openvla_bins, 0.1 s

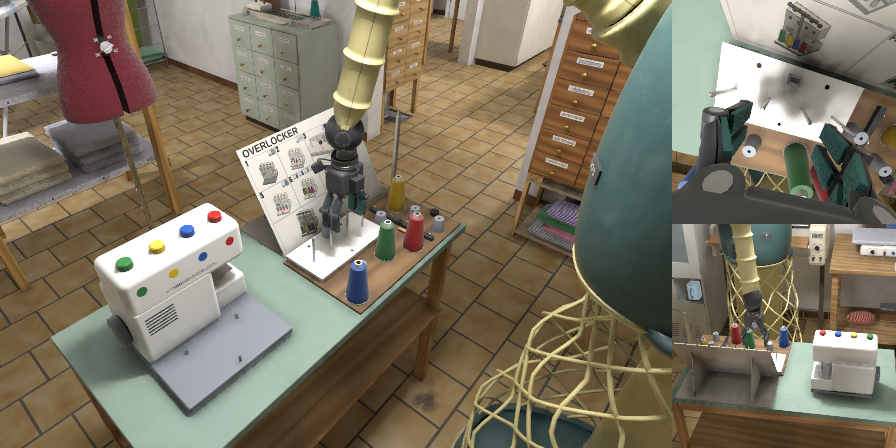R 21 -20 1132, 1 79 61, 67 -46 59, 86. Camera 794, 0 -79 -61

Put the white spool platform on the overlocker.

128 129 129 128 128 128 196
